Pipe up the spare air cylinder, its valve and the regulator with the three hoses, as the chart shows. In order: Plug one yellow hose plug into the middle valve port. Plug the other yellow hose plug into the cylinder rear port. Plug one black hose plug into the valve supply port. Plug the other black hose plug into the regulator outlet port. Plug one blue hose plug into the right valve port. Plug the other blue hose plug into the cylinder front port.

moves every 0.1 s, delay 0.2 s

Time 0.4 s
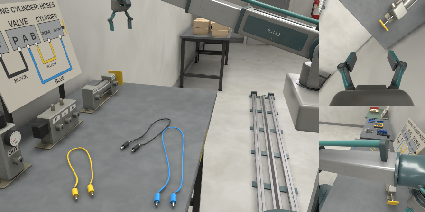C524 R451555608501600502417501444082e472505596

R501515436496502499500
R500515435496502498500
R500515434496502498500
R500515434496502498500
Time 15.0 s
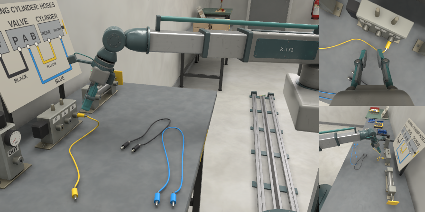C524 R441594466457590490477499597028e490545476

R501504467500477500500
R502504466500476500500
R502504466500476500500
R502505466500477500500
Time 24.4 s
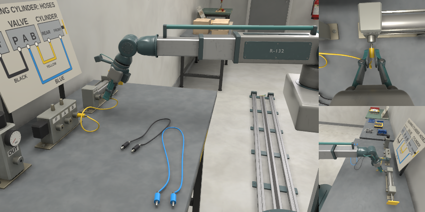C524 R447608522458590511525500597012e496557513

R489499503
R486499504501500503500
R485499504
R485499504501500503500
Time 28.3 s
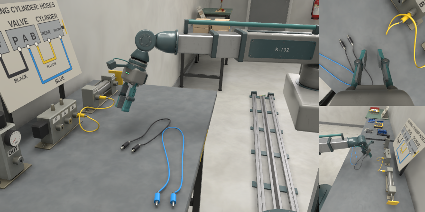C524 R470600475467590472435499576028e513550492

R512516469499478499500
R508519479499479500500
R504516490500485500500
hold
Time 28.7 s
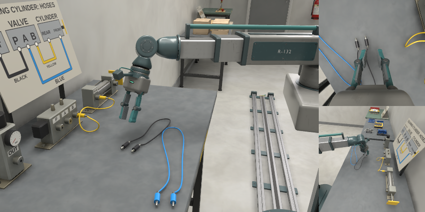C524 R475604461476590465417500556028e514553484

hold
R500500500
hold
hold
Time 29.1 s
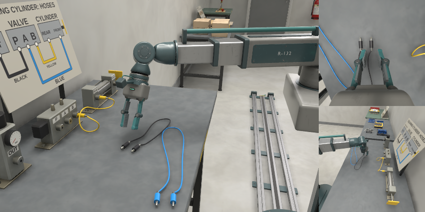C524 R476608459481590462410500544028e512556484

hold
R499507497
R498514493
R497521491500501500500
R496523490
R496522491
R496519492
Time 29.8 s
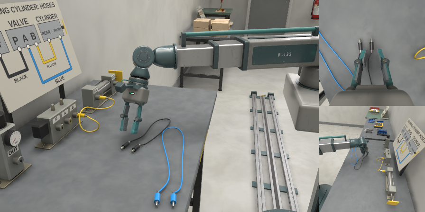C524 R476611457481590462410500544028e511559482

R497515494
R498512495
hold
hold
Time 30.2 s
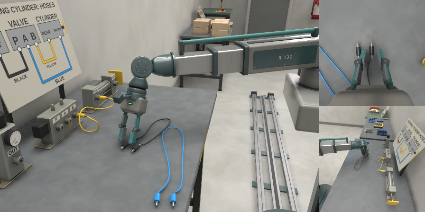C524 R474619454481590462411500545028e510565479

hold
R500500500500500500472
hold
hold
hold
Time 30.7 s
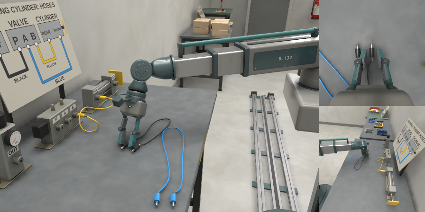C524 R474620453481590462411500545028e510567479

hold
hold
hold
hold
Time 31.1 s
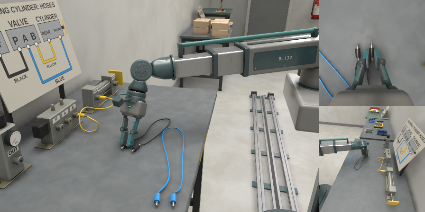C524 R474620453481590462411500545013e510567479

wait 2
R499490500500503500500
R499480500500506500500
R498472500500512500500
R496472500500517500500
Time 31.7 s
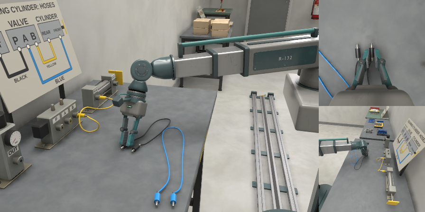C524 R474620453481590462411500545012e510566479

R491474499500521500500
R487476499500523500500
R483478499500523500500
R480481498500523500500
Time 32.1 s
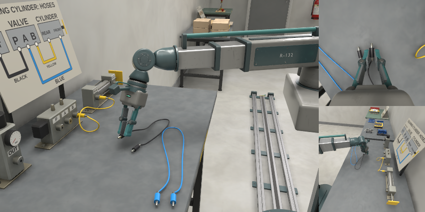C524 R473610453474591466421500561012e512558477

R477486498500522500500
R475489498500523501500
R473493498500523501500
R473495498500523500500
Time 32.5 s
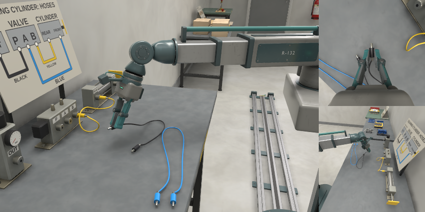C524 R466603453466591475440500580012e510552472

R472498498500522500500
R472499499500523500500
R472501500500523501500
R473503500500523501500
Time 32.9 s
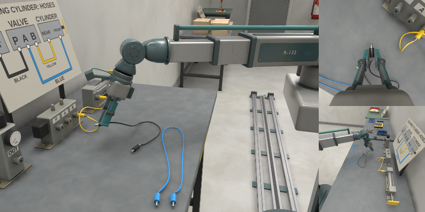C524 R457601452460591485465500594012e503551466

R473505501500522500500
R474507502500522500500
R474510504500523500500
R476512505500522500500
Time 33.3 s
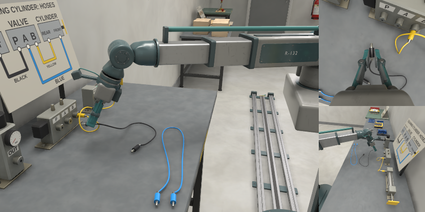C524 R448602452457590495488500599012e495551460

R477513505500519500500
R480513505500514500500
R487509503500509500500
R494505502
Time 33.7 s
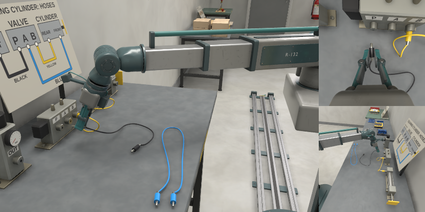C524 R438606453458591507518500598012e486555456

hold
hold
hold
hold
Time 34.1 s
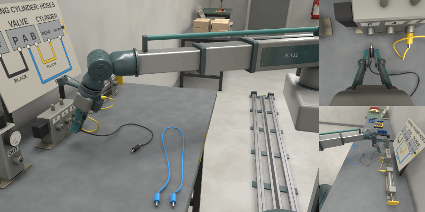C524 R435608454459591511526500597012e482557455

hold
R495500501
R491500502
R488500503
R489500503
R490499503
R491499502
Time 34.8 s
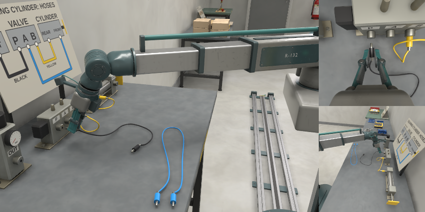C524 R433608455459591511525500597012e480557455

R492500502
R492500502500500501500
R490500503
R488500503501500502500
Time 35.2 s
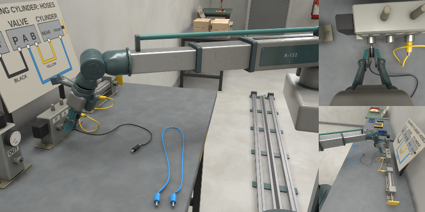C524 R430608455459591511525500597012e477557456

R486500503501500503500
R484500504
R484500504
hold
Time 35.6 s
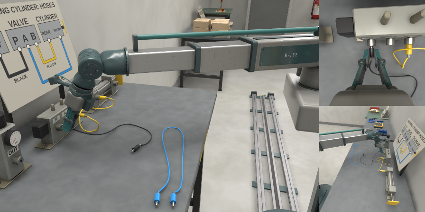C524 R428608456459591511525500597012e475557456

hold
R495500501500500502500
R501500499500500501500
R503500499
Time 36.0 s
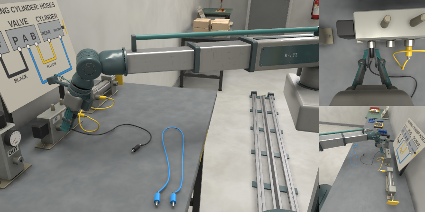C524 R427608456459591511525500597013e474557456

hold
hold
R502499500500500499515
hold
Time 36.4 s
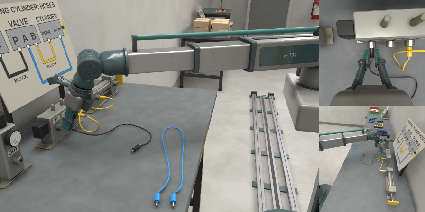C524 R427608456458590510525500597012e475557457

hold
hold
hold
hold
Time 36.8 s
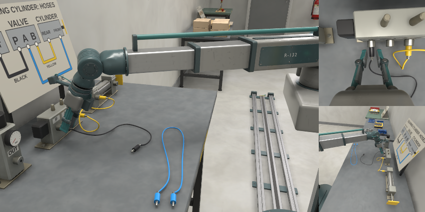C524 R427608456459590510525500597028e475556456

R505489498500498500500
R511479497500495500500
R518470496500489500500
R523469496500483500500
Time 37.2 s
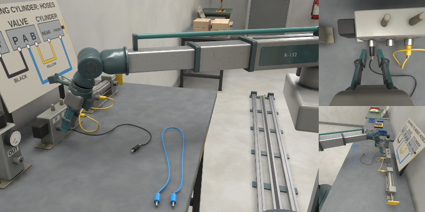C524 R428607456459591510525500597028e475556456

R528474497500478500500
R533482497500476500500
R537490498500476501500
R539498498500477501500
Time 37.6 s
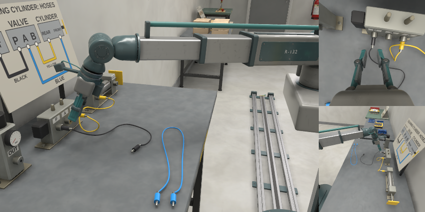C524 R437596454458591501503500600028e483547459

R539504499500477500500
R540507500500477500500
R540508500500476500500
R540508500500476500500
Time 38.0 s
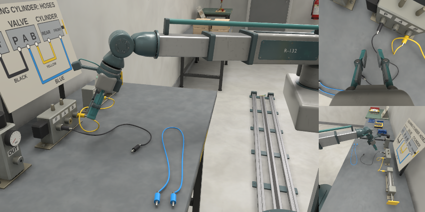C524 R450596454458590490475500597028e497546465

R540508500500476500500
R540509500500477500500
R540508500500477500500
R540508500500477500500
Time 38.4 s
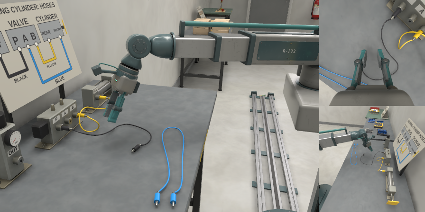C524 R464599454463590478448500586028e508548471

R539509500500476499500
R538512500500476499500
R530517500500476499500
R522521500499478500500
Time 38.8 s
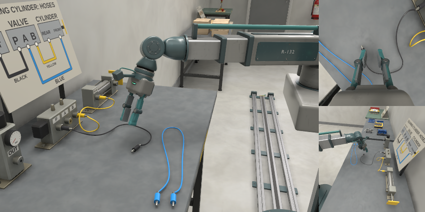C524 R478602454470590469427499568028e519551476

R511517500499485500500
R505509500500492500500
R501502500
hold
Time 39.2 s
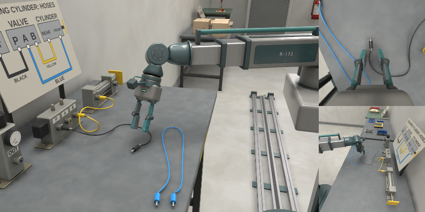C524 R485608454478590462413500549028e522556480

hold
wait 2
R499507497
R497514494500501500500
R496521491
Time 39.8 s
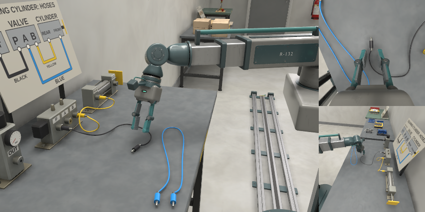C524 R485608454479590462412500548028e522556480

R495523490
R496522491500501500500
R496519492
R497515494
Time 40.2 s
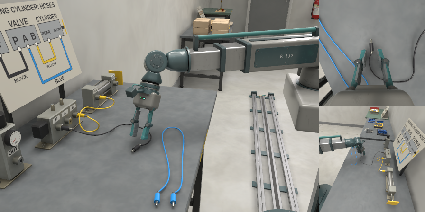C524 R484614452479590462413500548028e521561478

R497512495
hold
hold
hold
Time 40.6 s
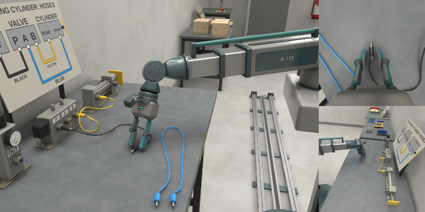C524 R483620449479590463413500549028e520566475

R500501500500500500472
hold
hold
hold
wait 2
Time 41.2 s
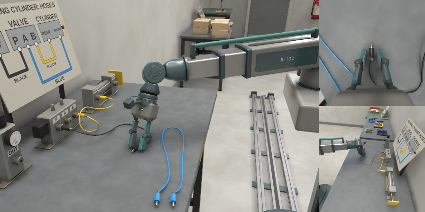C524 R483620449479590462413500549026e519567475

hold
hold
hold
hold
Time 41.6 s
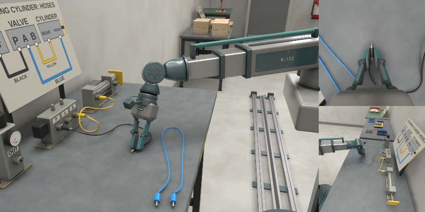C524 R483620449479590462413500549012e519567475

R500488500500502500500
R498476499500505500500
R494464494500511500500
R488460489500517500500
R479465481500521500500
